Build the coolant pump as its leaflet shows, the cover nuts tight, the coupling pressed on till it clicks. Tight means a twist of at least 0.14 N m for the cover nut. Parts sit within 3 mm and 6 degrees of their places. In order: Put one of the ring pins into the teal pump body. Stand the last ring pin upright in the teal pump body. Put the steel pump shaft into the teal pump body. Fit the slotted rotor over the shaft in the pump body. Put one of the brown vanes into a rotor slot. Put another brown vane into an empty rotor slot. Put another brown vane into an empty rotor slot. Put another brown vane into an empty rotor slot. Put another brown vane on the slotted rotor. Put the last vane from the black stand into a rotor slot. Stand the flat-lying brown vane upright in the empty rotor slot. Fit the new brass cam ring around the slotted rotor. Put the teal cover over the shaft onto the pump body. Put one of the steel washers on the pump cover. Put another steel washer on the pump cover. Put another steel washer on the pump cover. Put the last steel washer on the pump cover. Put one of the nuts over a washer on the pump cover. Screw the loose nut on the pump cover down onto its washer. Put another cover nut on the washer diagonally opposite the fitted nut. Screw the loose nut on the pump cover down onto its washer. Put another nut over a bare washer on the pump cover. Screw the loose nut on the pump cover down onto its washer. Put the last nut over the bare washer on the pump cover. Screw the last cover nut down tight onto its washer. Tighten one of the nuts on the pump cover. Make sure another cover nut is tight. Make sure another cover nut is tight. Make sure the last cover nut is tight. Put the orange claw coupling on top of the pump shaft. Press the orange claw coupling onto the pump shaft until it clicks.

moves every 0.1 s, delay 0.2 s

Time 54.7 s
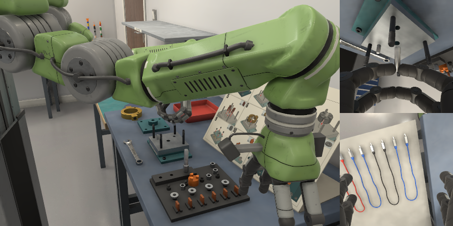C523 R537579336500600500486500599126t518426647i518574647m482574647r482426647e469530371 L498597464465573441586500449002t518509630i518492631m482494630r482505630e443546493

L499511501495497502500
L499513501497497501500
L499512501498497501500
L499507501
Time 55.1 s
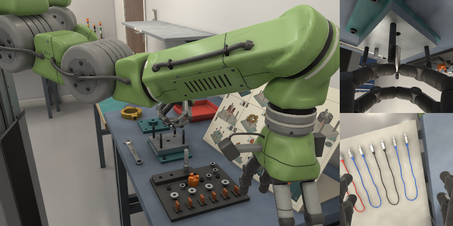C523 R537579336500600500486500599126t518426647i518574647m482574647r482426647e469530371 L498601464464565433588500452002t518509630i518492631m482494630r482505630e445548494

L499502501
hold
hold
L498502499
L498504499
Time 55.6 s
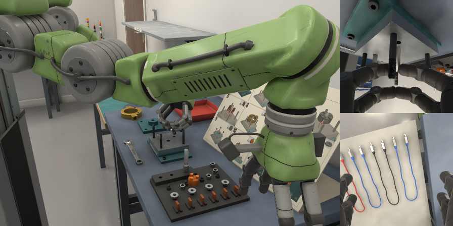C523 R537579336500600500486500599126t518426647i518574647m482574647r482426647e469530371 L498603464464564432589500453002t518509630i518492631m482494630r482505630e445549495

L498504499
L499503501
L499502501
L499501502
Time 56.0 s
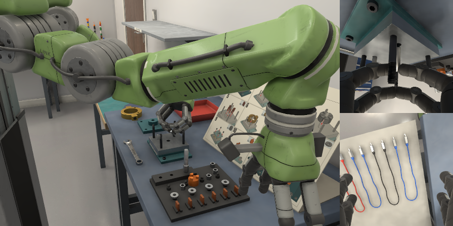C523 R537579336500600500486500599126t518426647i518574647m482574647r482426647e469530371 L498605464464564432589500453002t518509630i518492631m482494630r482505630e445550494

L500500502
L500499503
L500498503
L500498503
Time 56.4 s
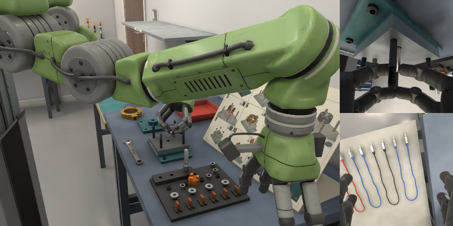C523 R537579336500600500486500599126t518426647i518574647m482574647r482426647e469530371 L498605464464564432589500453002t518509630i518492631m482494630r482505630e446550495

L501498504
L501498505
L501499505
L501499504
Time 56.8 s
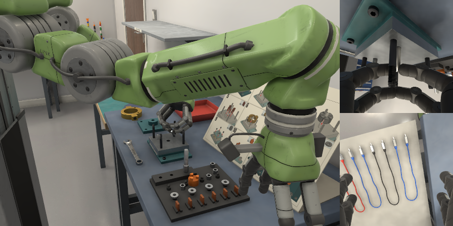C523 R537579336500600500486500599126t518426647i518574647m482574647r482426647e469530371 L499604465464564432589500453002t518510630i518492631m482494630r482505630e446549495

L500500503
hold
hold
L499500502
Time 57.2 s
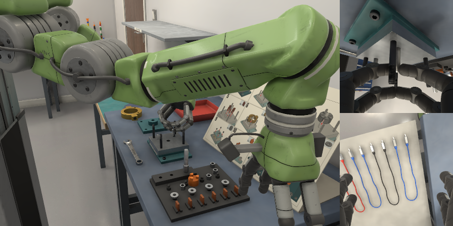C523 R537579336500600500486500599126t518426647i518574647m482574647r482426647e469530371 L500604466465565432589500454003t518510630i518491631m482494630r482505630e447549495

L500500503
L500500504
L500501504
L500501503
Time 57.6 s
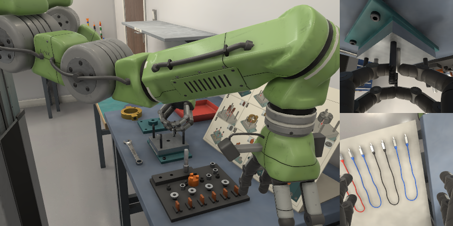C523 R537579336500600500486500599126t518426647i518574647m482574647r482426647e469530371 L500604467465565432589500453003t518510630i518491631m482494630r482505630e448549496

L500500503
hold
L500500502t500495498i500510494
hold
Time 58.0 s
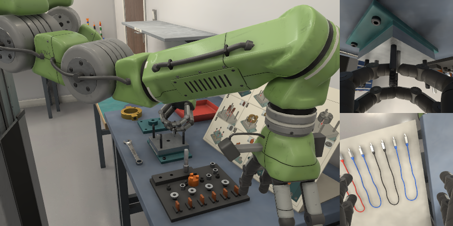C523 R537579336500600500486500599126t518426647i518574647m482574647r482426647e469530371 L500604468464564432589500454002t518510630i518492631m482494630r482505630e448549496

hold
hold
L499500501501499500500
L499500501501498499500t500494496i500509494
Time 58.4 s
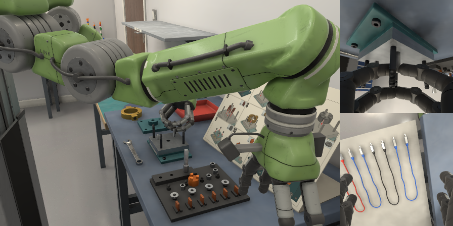C523 R537579336500600500486500599126t518426647i518574647m482574647r482426647e469530371 L501605468464564432589500453002t518510631i518492631m482494630r482505630e448549496

L499501501501497499500
L499501501502497499500
L499502501502497499500
L499502500502498499500
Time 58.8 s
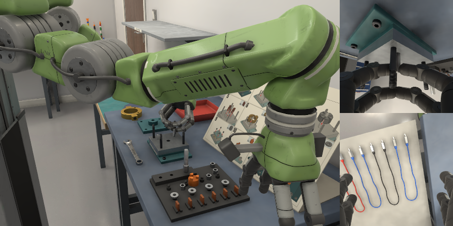C523 R537579336500600500486500599126t518426647i518574647m482574647r482426647e469530371 L501605468467566432590500456002t518510631i518492630m482494630r482505630e446550496

L499503501502498499500
L499503501501498499500
L499503501
L499502501
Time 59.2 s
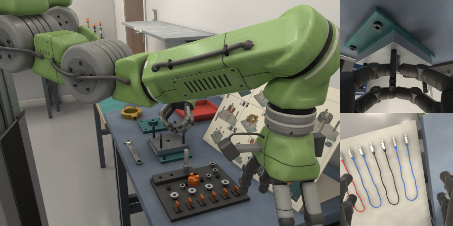C523 R537579336500600500486500599126t518426647i518574647m482574647r482426647e469530371 L501606468470568433591500459002t518510631i518492630m482494630r482505630e445551495

L499501500
hold
hold
Lt500495497i500506497m500506497r500494497
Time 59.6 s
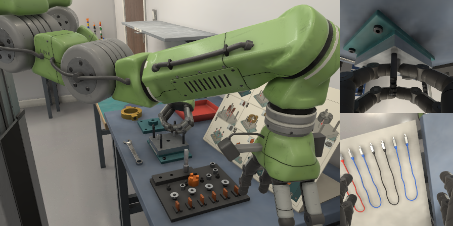C523 R537579336500600500486500599126t518426647i518574647m482574647r482426647e469530371 L501607468471568433592500460002t518510631i518492630m482494630r482505630e444551495

L498500500t500498499i500502499m500502499r500498499
Lt500501500i500499500m500499500r500501500
Lt500502500
Lt500503500i500498500m500498500r500502500
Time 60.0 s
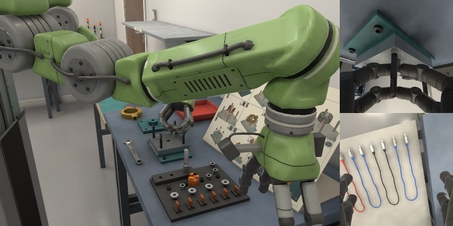C523 R537579336500600500486500599126t518426647i518574647m482574647r482426647e469530371 L501607468471568433592500460003t518510631i518492631m482493630r482506630e444551495

L499499500t500503500i500497500m500498500r500502500
L499494499t500506500i500492500m500492500r500509500
L498489499i500492500m500491500r500510500
L498486499t500504499m500492500
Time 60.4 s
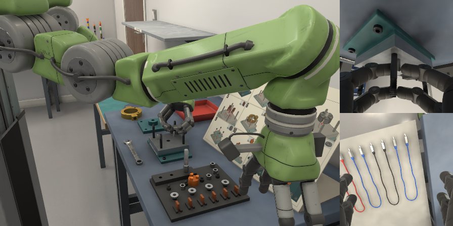C523 R537579336500600500486500599126t518426647i518574647m482574647r482426647e469530371 L501607468471568433592500460010t518514631i518489631m482490630r482509630e444551495

L498486499
L498483498503502499500
L496481497505505498500i500499500
L497478496506507497500
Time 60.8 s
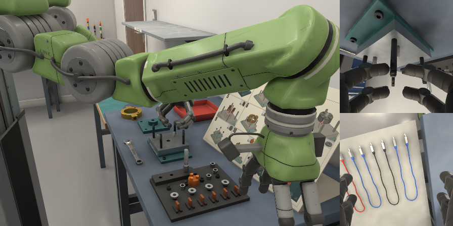C523 R537579336500600500486500599126t518426647i518574647m482574647r482426647e469530371 L500601467471570434591500459020t518518630i518483631m482483630r482517630e443550495

L497478494507507496500
L499481484516506492500
L502484471525505487500
L507487456528501485500
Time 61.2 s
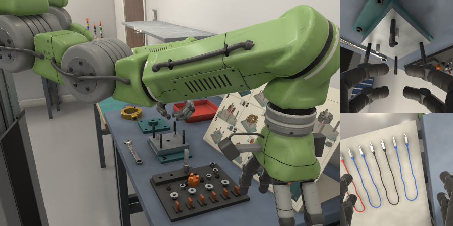C523 R537579336500600500486500599126t518426647i518574647m482574647r482426647e469530371 L500593464471580448587500451021t518518630i518482631m482482630r482518630e441546491

L510492444526494485500
L512496438521483489500
L512499437515472494500
L512499442509468497500
